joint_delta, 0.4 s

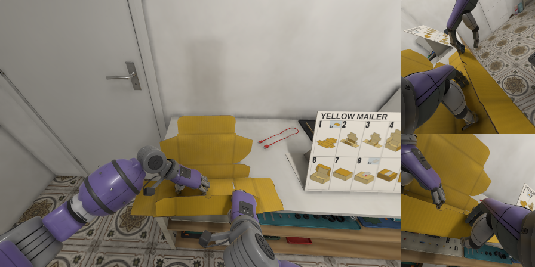R joints 22 22 -45 133 149 87 -119, 379 -83 816, 24 1 -97, 94 -24 23, 36, tips 15 22 124, 21 73 126, 4 72 125, -12 72 122. L joints 54 33 -44 100 67 -68 -47, 443 61 777, 6 0 -100, -9 100 -1, 74, tips 11 -2 124, 20 -91 125, 4 -92 125, -13 -92 122. Torso joints 426. Base. Camera 170 6 1315, 75 6 -66, 8 -100 0

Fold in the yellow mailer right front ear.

R494525519510522489504501t500501500i501503500m500499500r500499500 L493498497486499507490501t508501500i500499500m500499500r500500500 B500500500
